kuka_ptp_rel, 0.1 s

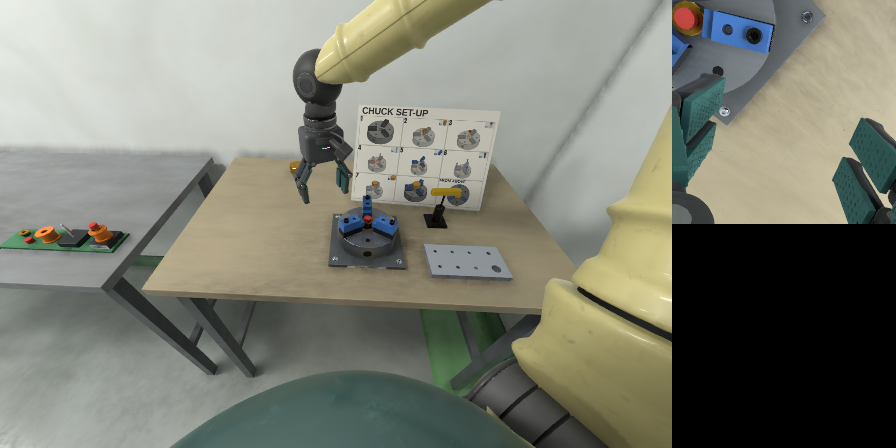R joints 159 27 27 122 -40 -58 42, 582 -171 181, 0 0 -100, -4 100 0, 85. Torso joints 530. Base. Head -21 44. Camera 126 -30 523, 67 -26 -69, -36 -93 0

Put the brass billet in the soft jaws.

PTP_REL {A1 -2.20, A2 -0.14, A3 0.64, A4 -2.99, A5 -0.27, A6 -1.08, A7 -1.44}
GRIP(84.6)
